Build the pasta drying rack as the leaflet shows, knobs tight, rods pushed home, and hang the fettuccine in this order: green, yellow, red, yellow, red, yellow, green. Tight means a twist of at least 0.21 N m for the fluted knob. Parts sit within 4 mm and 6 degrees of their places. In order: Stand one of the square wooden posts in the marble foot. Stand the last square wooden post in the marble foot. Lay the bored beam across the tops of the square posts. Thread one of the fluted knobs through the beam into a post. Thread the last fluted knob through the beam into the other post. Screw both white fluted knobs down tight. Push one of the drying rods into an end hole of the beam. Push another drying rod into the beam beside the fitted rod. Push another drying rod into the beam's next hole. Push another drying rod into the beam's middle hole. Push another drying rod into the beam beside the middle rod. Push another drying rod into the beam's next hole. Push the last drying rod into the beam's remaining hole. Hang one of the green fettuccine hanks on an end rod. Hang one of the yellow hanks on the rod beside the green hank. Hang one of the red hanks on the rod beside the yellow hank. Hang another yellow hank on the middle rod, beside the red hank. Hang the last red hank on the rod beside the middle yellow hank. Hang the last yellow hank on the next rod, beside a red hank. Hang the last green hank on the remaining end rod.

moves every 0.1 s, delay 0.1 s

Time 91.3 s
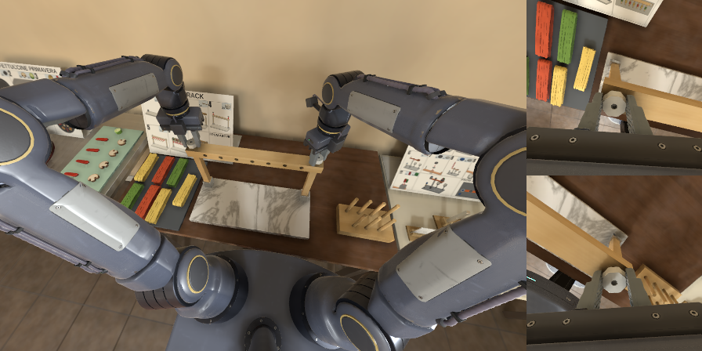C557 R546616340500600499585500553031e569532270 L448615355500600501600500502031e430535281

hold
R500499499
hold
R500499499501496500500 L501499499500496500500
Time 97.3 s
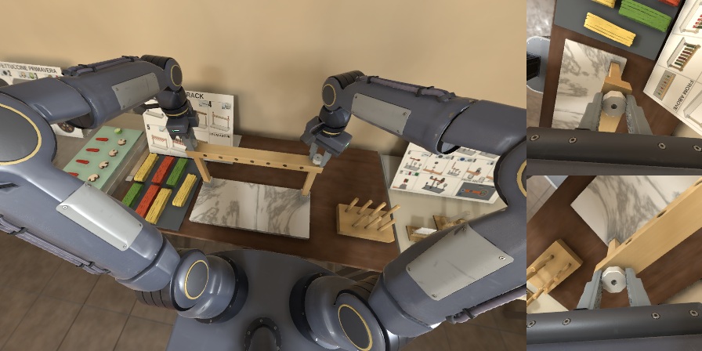C557 R546616340500600500436500577030e576533271 L447615355499600501503499600030e433534281

R501500498500552499500 L501500499500555501500
R501500498500552499500 L501500499500555501500
R501500498500552499500 L501500499500555501500
R502500499500547499500 L501500499499550501500
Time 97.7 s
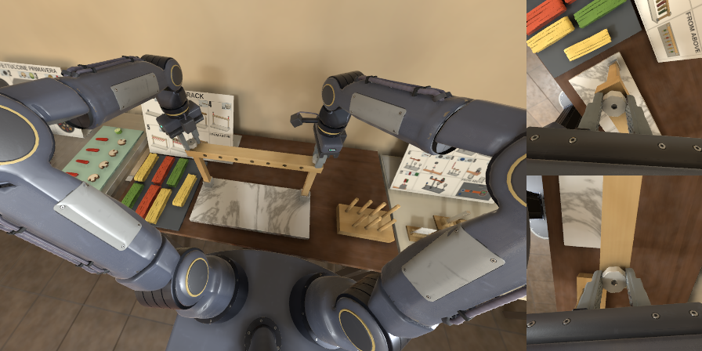C557 R546617340500600500508500600030e573532270 L447615356499600501574499567030e432535281

R502500499500529499500 L501500498499531501500
hold
R502499498500502499500 L502500498500503501500
hold
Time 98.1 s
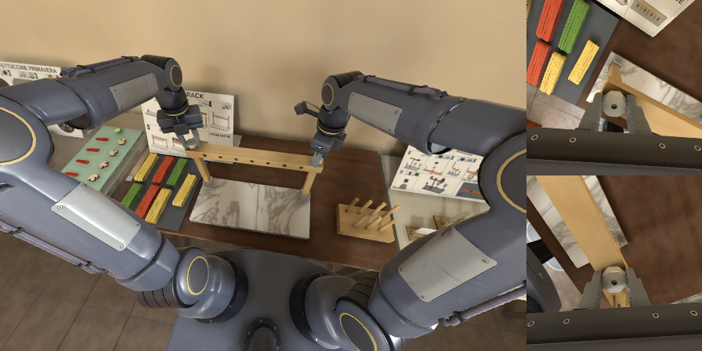C557 R546617340500600500551500586030e571532270 L447615356500600501597500526030e431535281

hold
hold
R502499498500503499500 L502500498500500501517
R502500498500522500500
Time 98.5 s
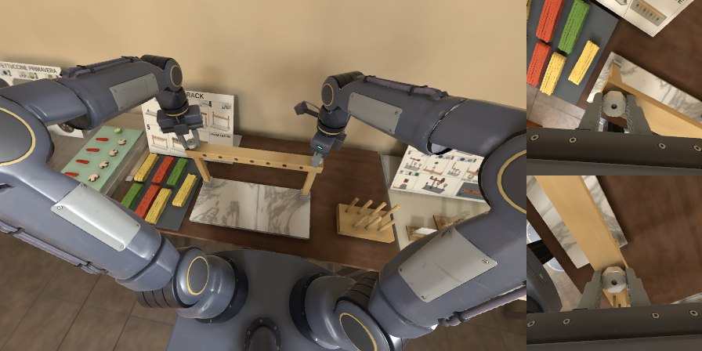C557 R546617340500600500552500586030e571532270 L447615355500600502597500525030e431535281

R502500498500538500500 L502500499499497501500
R502500499500529500500 L502500499500479500500
L501500499500458500500
L500499498501448500500
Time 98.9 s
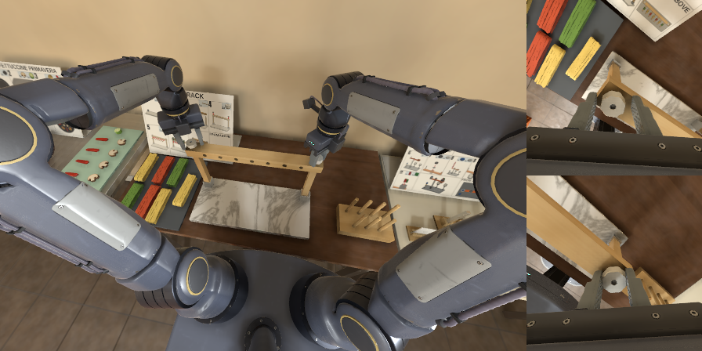C557 R546617340500600500580500560030e569531269 L447615355500600502589499546047e431535281

L501498499501448500500
L501498499501447500500
L501499499501446500500
L501500499501447500500
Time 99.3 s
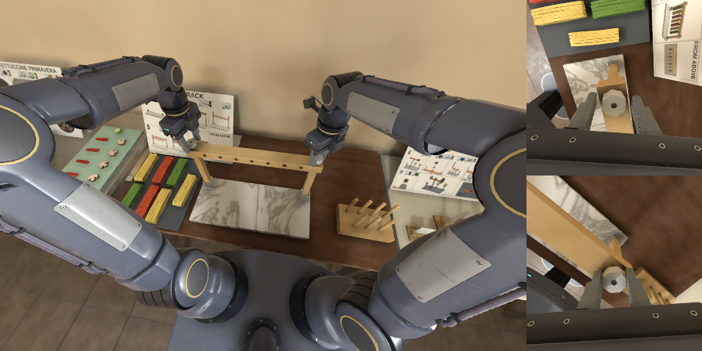C557 R546617340500600500580500560030e569531269 L447615355499600502531499595047e433534281

L500499499501451499500
L500499499500469499500
L501499499500489500500
hold
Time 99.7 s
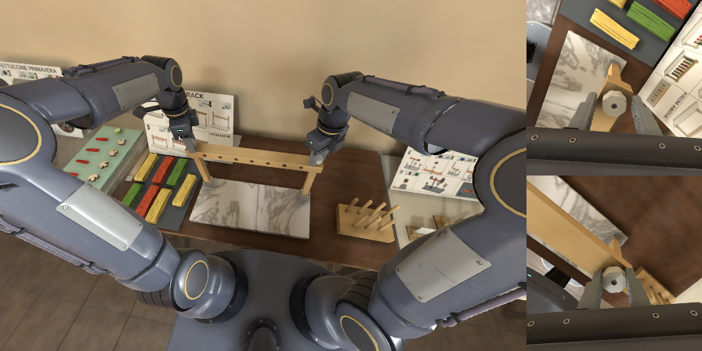C557 R546617340500600500580500560030e569531269 L447615355499600502474498597047e433534281

L501499498500500500471
hold
hold
hold
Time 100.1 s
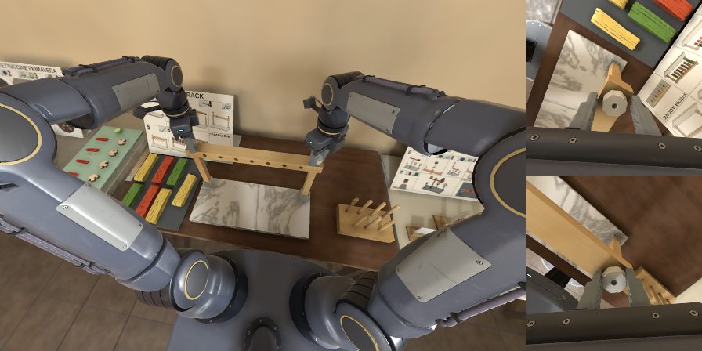C557 R546617340500600500580500559030e569531269 L447615355498600502474498596038e433534280

hold
hold
L501499499500504500500
L501499499500522500500
L501499499500539501500
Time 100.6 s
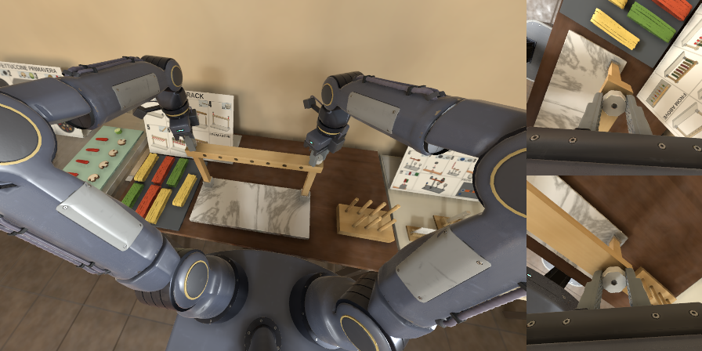C557 R546617340500600500580500559030e569531269 L447615355498600502475498597030e433534280

L501499499500530501500
L501499499500513500500
hold
hold
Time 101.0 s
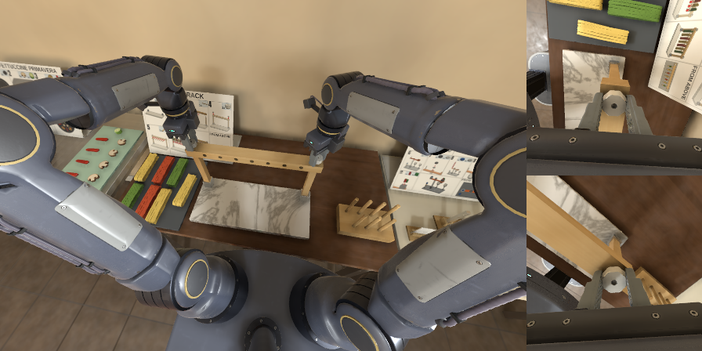C557 R546617340500600500580500559030e569531269 L447615355499600502512498599030e433534281

hold
hold
L502499499
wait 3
R502500498500500499517 L502499499500505500500
L502499499500523501500
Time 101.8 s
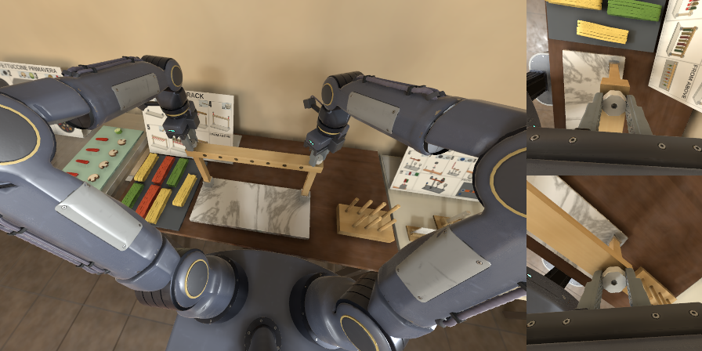C557 R546617340500600500581500559030e569531269 L447615355499600502513498599030e433534281

R502500498500496500500 L502499498500540501500
R502500498500478500500 L502499499500531500500
R502499498500458500500 L501499499500514500500
R501499499500448499500 L501499499500504500500
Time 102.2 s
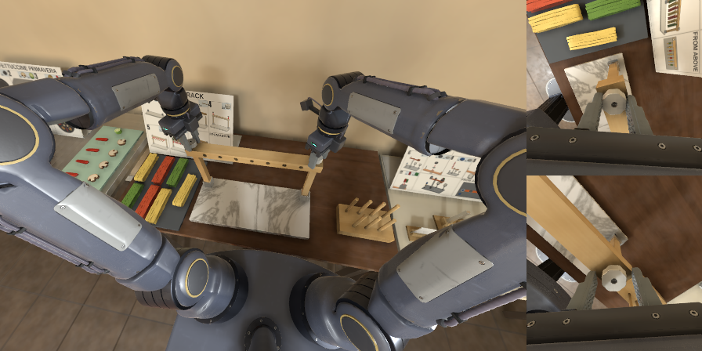C557 R546617340500600500566500575047e569531269 L447615355499600502549499587031e432534281

R500499499500447500500
R500499499500446500500
R501500499500446500500
R501500499500447500500
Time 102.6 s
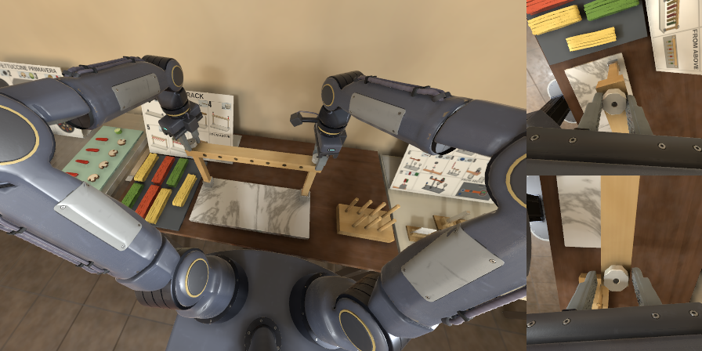C557 R546616340501600500491500600047e573532270 L447615355499600502550499586031e432535281

R500499499499452500471
R500499499500470500500
R501500499500489500500
hold
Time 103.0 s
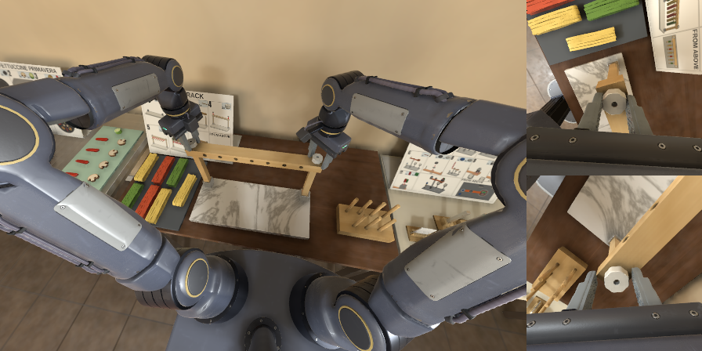C557 R546617340501600501440500580045e575533271 L447615355499600502550499586031e432534281

R500500499500500500500
hold
R502500497500504500500
R502500497500522500500
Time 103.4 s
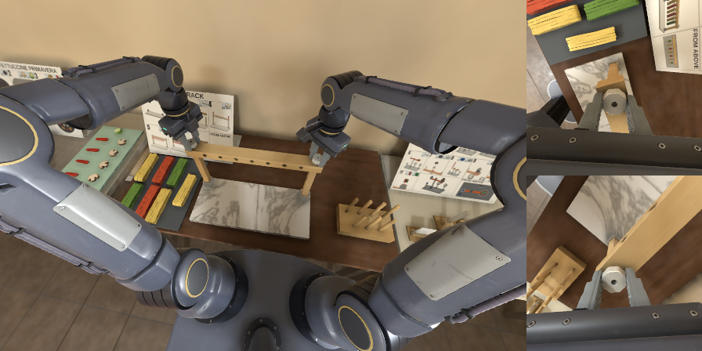C557 R546617340501600501439500580030e575533271 L448615355499600502551499586031e432534280

R502500497499539500500
R502500497499532500500
hold
hold
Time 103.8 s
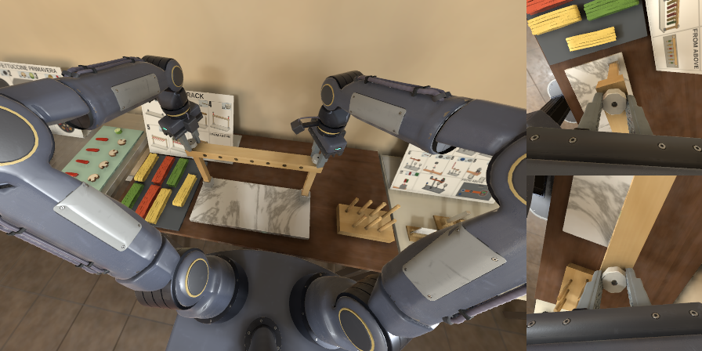C557 R546617340501600500472500596030e574533271 L448615355499600502551499586031e432534281

hold
L500499500500501500521
hold
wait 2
L501499498500500501500
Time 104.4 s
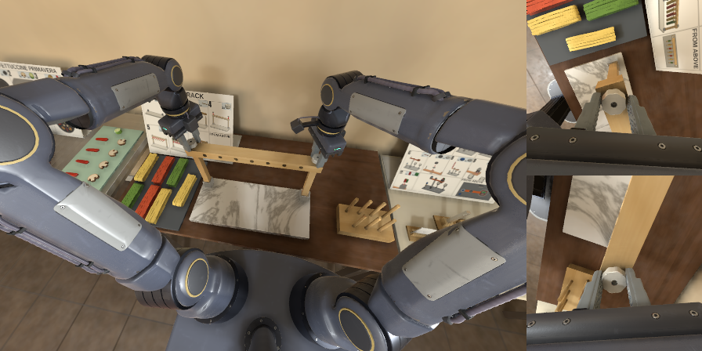C557 R546617340501600500473500596030e574533271 L447615355499600502551499586043e432535281

L501499498
R503500498500515500500
R503500498500536500500e498499501
R503500498500539499500
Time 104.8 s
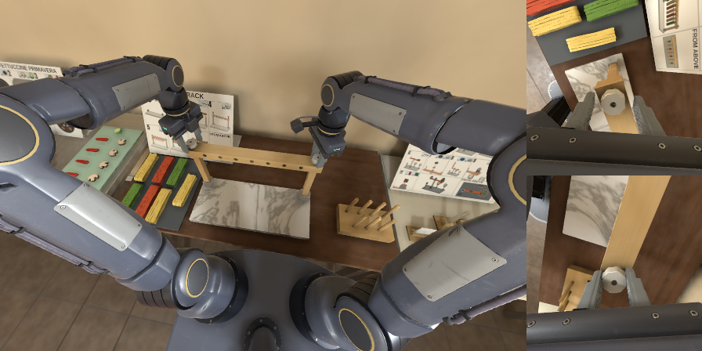C557 R546617340500600501479499598030e573533270 L447615355499600502551499586052e432534281

R502500498499523500500
hold
R501500498500502500500
hold
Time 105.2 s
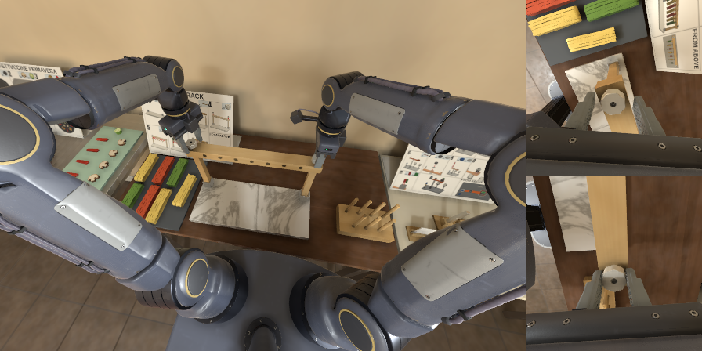C557 R546617340501600500513500599031e573532270 L447616355499600502551499586052e432535281

hold
hold
R501500499500501500521
hold
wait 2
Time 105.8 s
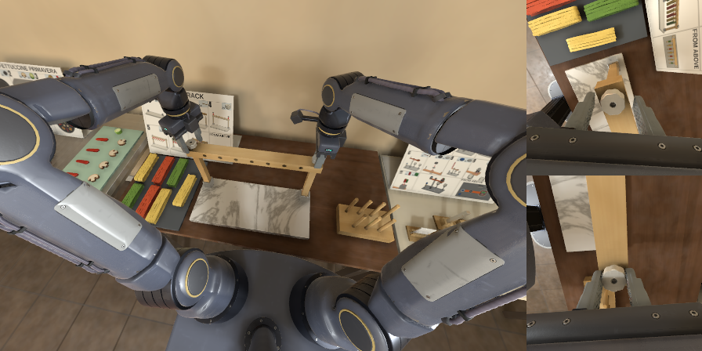C557 R546617340501600500514500599031e573532270 L447615355499600502551499586052e432535281

R500499499
hold
hold
hold
R500490499 L500490499
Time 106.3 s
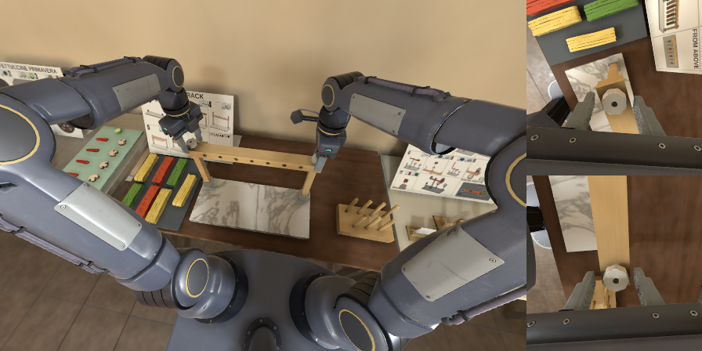C557 R546617340501600500514500599052e573532270 L447615355499600502551499586052e432535281

R500479499 L501480499500500500480
R502471497500499500500 L502473497500499499500
R506468495500496500500 L504471496501498499500
R517470488500490500500 L514478490501496497500
